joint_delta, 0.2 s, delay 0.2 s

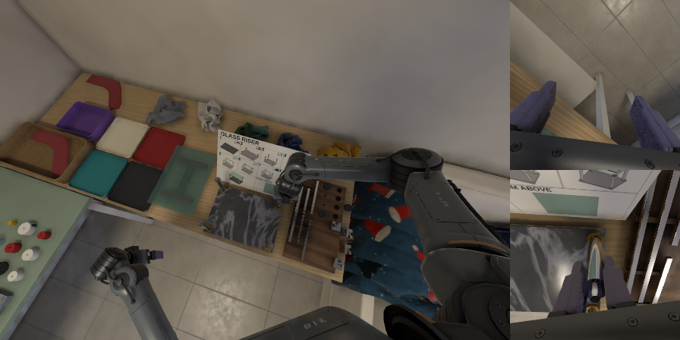R joints 55 39 -95 96 -64 -29 -19, 374 -193 154, 0 0 -100, -35 -94 0, 24. L joints -14 -5 23 107 18 -93 -42, 304 395 162, 0 0 -100, 0 100 0, 94. Torso joints 638. Base. Head -17 68. Camera 215 -17 986, 37 -11 -92, -30 -96 0

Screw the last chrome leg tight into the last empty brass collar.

R431502598492456459985489 L500500500501500499500500 B500500500
